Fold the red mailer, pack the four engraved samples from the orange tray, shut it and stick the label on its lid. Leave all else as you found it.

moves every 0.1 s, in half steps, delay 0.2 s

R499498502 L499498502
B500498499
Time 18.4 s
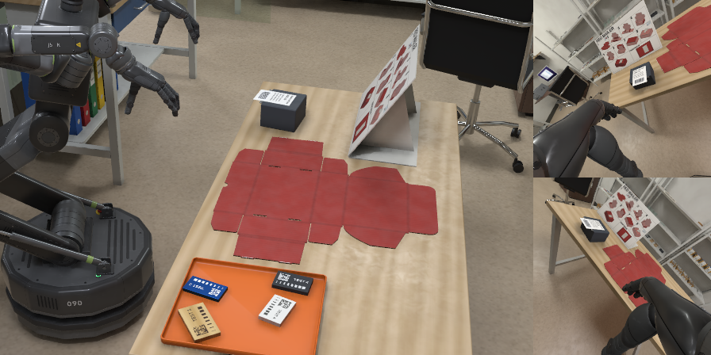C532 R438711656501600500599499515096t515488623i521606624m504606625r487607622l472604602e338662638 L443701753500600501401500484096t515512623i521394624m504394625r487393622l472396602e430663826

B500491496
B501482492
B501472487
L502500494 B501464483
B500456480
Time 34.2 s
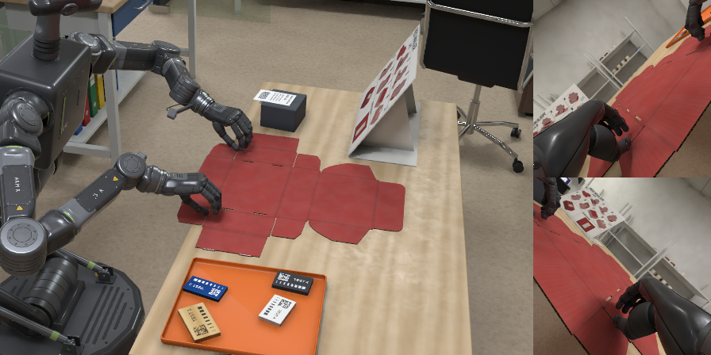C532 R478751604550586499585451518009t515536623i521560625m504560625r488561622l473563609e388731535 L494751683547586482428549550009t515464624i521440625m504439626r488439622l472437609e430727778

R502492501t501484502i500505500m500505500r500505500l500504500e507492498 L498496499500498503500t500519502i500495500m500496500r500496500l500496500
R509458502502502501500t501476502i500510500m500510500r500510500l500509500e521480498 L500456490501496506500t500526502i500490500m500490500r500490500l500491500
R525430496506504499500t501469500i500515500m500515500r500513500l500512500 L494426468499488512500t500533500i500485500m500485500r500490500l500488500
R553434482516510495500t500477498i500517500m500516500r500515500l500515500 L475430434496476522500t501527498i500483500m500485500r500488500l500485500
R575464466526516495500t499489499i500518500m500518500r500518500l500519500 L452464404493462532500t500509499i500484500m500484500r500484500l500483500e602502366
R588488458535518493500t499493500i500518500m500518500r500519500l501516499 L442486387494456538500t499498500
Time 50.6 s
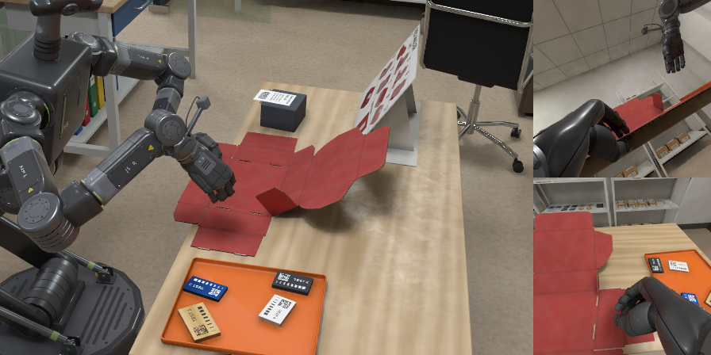C532 R487724590512582556581524446003t515537624i521556625m504556625r488557622l472559609e402716536 L476756662573544447460590519009t515468624i521446626m504443625r487444621l472447610e438734767

Lt504462481i498518490m500511494r501504498
Li498521489m501513493r501506498
Lt504469484m501514493
hold
hold
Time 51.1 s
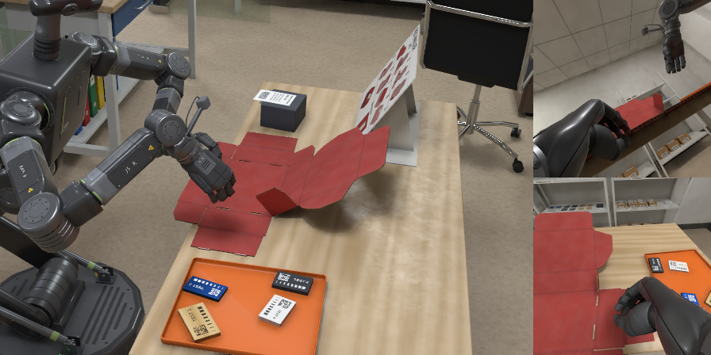C532 R487724590512582556581524446003t515537624i521556625m504556625r488557622l472559609e402716536 L477755662573543447461590519000t516460622i523446625m504444625r488445621l473448610e438734767

Lr500506498
hold
hold
L504486501504500515500
L510470500506498532500
L514462498511498548500
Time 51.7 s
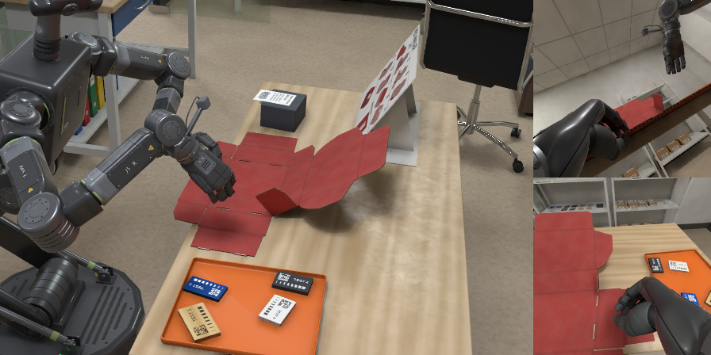C532 R487724590512582556581524446003t515537624i521556625m504556625r488557622l472559609e403716536 L477755662572545447459589519000t515460622i522446625m504445625r487446621l473448610e438733768

L513468500513500560500r501506497e525424506
L516472499514500565500e530408503
L520478500514498568500e531402495
L524478498516498569500e528398489
L526480499515498571500e524398485
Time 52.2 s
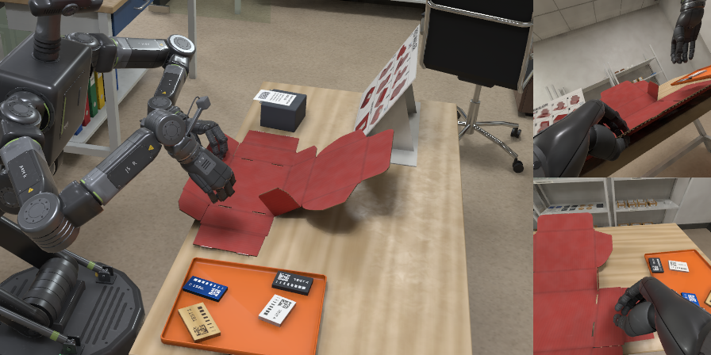C532 R487724590512582556581524446003t515537624i521556625m504556625r488557622l472559609e403716536 L480749662544577454424559527000t515460623i522447625m504445625r487447621l473448610e444715769

L527482497515498571500e521404476
L528488499515498571500e519416472
L532492497515498571500
L532496497513498572500
L531500495513498572500
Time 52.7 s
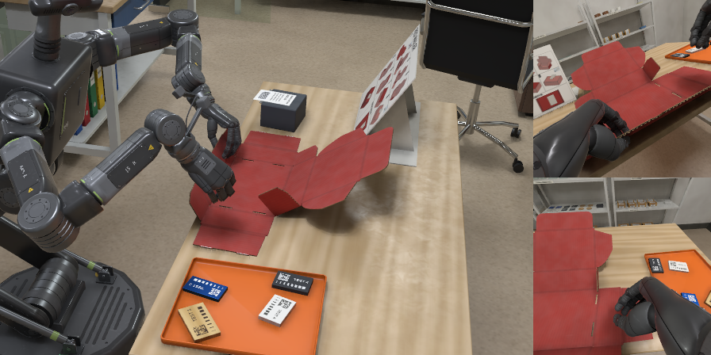C532 R487724590512582556581524446003t515537624i521556625m504556625r488557622l472559609e402716536 L485746661494594465405505530000t515461623i522448624m504446625r487447621l473448610e449694763

R496498502 L529502494513498570500
R481500508 L522506497512500561500
R462506517500498500500 L517506500509500549500
R449508522 L503502502503500522500
R446510522 L492498504499498494500
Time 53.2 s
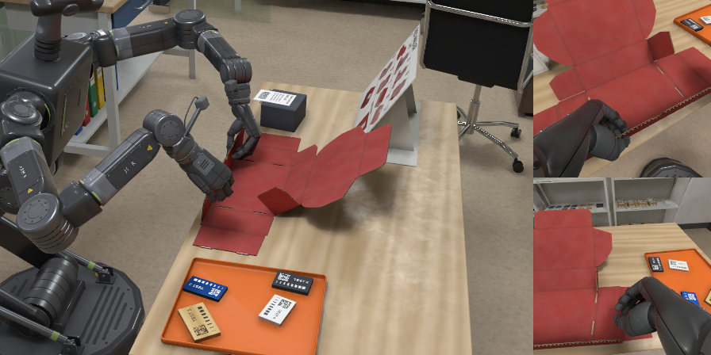C532 R484725592512582556581524446003t515537624i521556625m504556625r488557622l472559609e400716535 L491746660447581474416453527000t515461623i522448624m504446625r487447621l473448610e456693749

R445510524500498500500 L481494506494498468500
R446512525 L474492508492500454500e476480549
R445512524500498500500 L478498506493500465500e481482536
R445512524500498500500 L489504502496500485500e492494514
R460506517 L497508500
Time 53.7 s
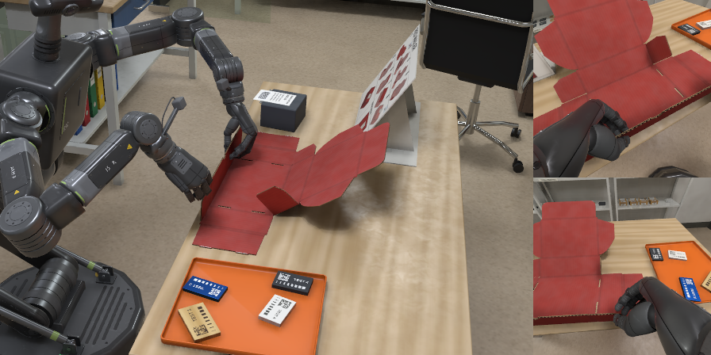C532 R471728597512582556582524447003t515537624i521556625m504556625r488557622l472559609e392716532 L488745661465589471408474529000t515461623i522448624m504447625r487447621l473448610e452690756

hold
hold
hold
R503526502 L497506500500500497500
R510554503500502500500 L497506500499500494500
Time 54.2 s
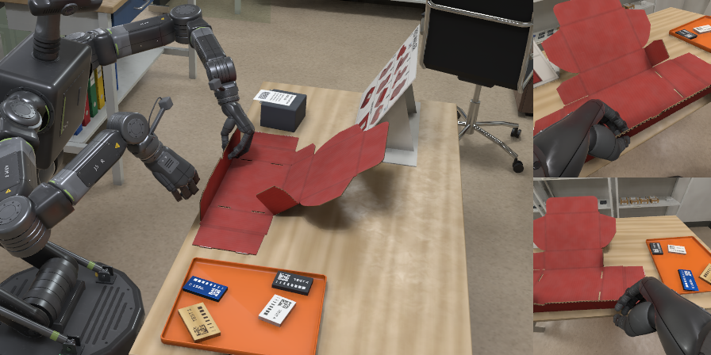C532 R466729599511582556582524448003t515537624i521556625m504556625r488557622l472559609e389715531 L488746661467589470407475529000t515461623i522448624m504447624r487448620l473448610e452690756

R522566501 L494506501499500492500
R536552499 L494506501499500492500
R552532497498502499500
R567514497
R574502508i500501501
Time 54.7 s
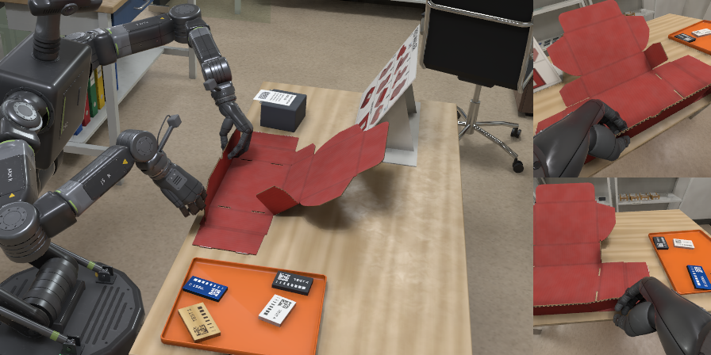C532 R475742599512582556581524447003t515537624i521555625m504556625r488557622l472559609e391721533 L488746661473591468406482529000t516461623i522448624m504448624r487448620l473448610e451690758

R572500524e569516534
R562498541i499502501e570512537
R551498553
R538498563 Lt502469483r501503499
R525500571
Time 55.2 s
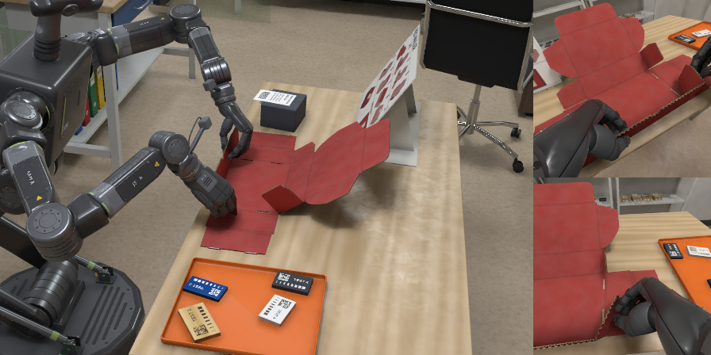C532 R489743605512582556581524447003t515537624i520556625m504556625r488557622l472559609e407725541 L488746661473591468406482529000t516461623i522448624m504448624r488449620l473448610e451690758

R505500576i501500500
R491496573
R487496548
hold
R496498502t501498501
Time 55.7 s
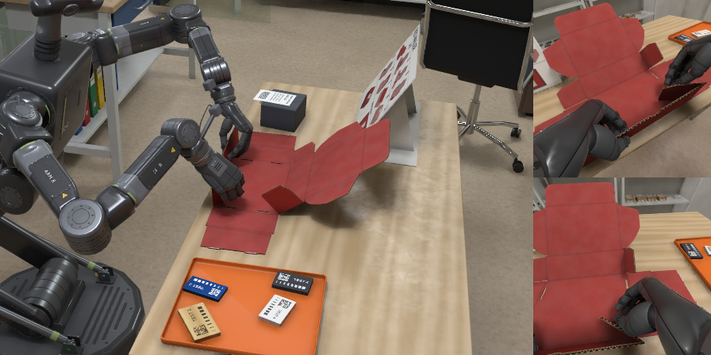C532 R491743621512582555581524447003t515538624i521557626m504556625r488557622l472559609e418728550 L488746661473591468406482529000t516461623i522448624m504448624r488449620l473448610e451690758

R497498500
hold
Rt500498500
hold
R497498500
hold
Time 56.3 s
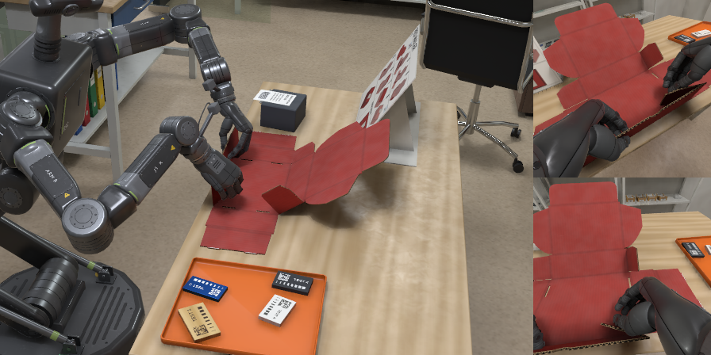C532 R491743621512582555581524447004t515537625i521557626m504556625r488557622l472559609e418728551 L488746661473591468406483529000t516461623i522448624m504448624r488449620l473448610e451690758

hold
Rt499499500
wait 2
R504470485t499493500i500505500m500505500r500505500l500506500
R505442469t499486500i500511500m500511500r500509500l500507500
R504426448498500493500t499479499i500516500m500513500r500511500l500514500e484460471
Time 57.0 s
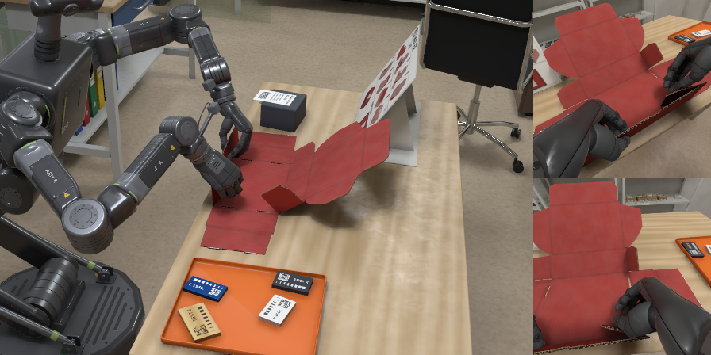C532 R491742620512582555581524447006t515536624i521557626m504557625r488558622l472560609e418727550 L488746661473591468406483529000t516461623i522448624m504448624r488449620l473448610e451690758

R495430434496498485500t500475498i500518500m500515500r500513500l501514500
R485440416492498474500t500478499i500518500m500516500r500516500l499518500
R479450404489498467500t500485500i500518500m500518500r500520500l500517500
R478462396489498464500t500488501i500518500m500520500r500518501l500516498
R477476393489498464500t500487501i500517500m500520500r500518500l501514496
